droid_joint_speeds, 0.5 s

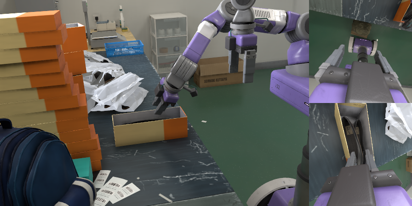R joints 0 72 24 68 -91 70 56, 638 -127 135, 36 -49 -80, -1 -85 52, 31. L joints -18 21 -1 107 -22 60 29, 416 108 315, 0 0 -100, 0 -100 0, 94. Torso joints 256. Camera 817 971 613, -14 -91 -38, -98 17 -6

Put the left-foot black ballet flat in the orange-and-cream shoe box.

[0.57, -0.70, 0.37, 0.98, 0.24, -0.48, 0.19, 0.67, 0.01, 0.00, 0.00, 0.00, 0.00, -0.01, -0.01, 0.00, 0.003]
